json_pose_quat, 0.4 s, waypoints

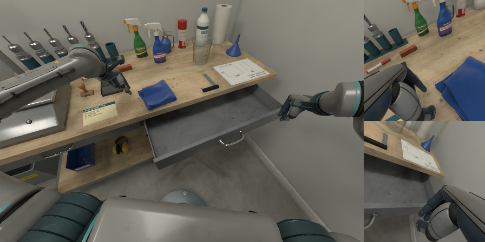R 458 -357 230, 0 -1 -100, 98 -18 0, 5, tips 15 38 122, 21 58 122, 4 58 123, -12 58 120, -27 60 108. L 560 307 225, 4 -32 -95, -88 -47 12, 15, tips 15 -24 122, 15 -71 123, 6 -36 87, -8 -31 78, -18 -32 70. Camera 122 8 609, 58 6 -81, 10 -100 0
{"right": {"position": [0.458, -0.357, 0.230], "rotation": [0.005, 0.768, 0.640, -0.006], "gripper": 0.005, "thumb": [0.015, 0.038, 0.122], "index": [0.021, 0.058, 0.122], "middle": [0.004, 0.058, 0.123], "ring": [-0.012, 0.058, 0.120], "little": [-0.027, 0.060, 0.108]}, "left": {"position": [0.560, 0.307, 0.225], "rotation": [0.131, 0.851, -0.499, 0.101], "gripper": 0.015, "thumb": [0.015, -0.024, 0.122], "index": [0.015, -0.071, 0.123], "middle": [0.006, -0.036, 0.087], "ring": [-0.008, -0.031, 0.078], "little": [-0.018, -0.032, 0.070]}}

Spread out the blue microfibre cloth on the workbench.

{"right": {"rotation": [0.005, 0.768, 0.640, -0.005], "index": [0.021, 0.057, 0.122], "ring": [-0.013, 0.058, 0.120]}, "left": {"position": [0.583, 0.279, 0.204], "rotation": [0.052, 0.906, -0.404, 0.110], "index": [0.015, -0.072, 0.123], "little": [-0.018, -0.033, 0.071]}}
